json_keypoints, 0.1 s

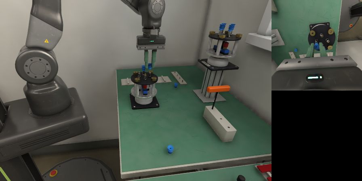R 473 -69 1007, 0 -1 -100, -93 37 0, 17. Base. Camera 119 -612 1259, 40 76 -51, 88 -47 -1
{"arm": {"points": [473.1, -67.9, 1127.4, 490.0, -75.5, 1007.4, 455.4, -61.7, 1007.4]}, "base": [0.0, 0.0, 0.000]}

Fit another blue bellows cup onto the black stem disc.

{"arm": {"points": [473.4, -67.9, 1124.6, 482.3, -72.3, 1004.6, 463.5, -64.8, 1004.6]}}
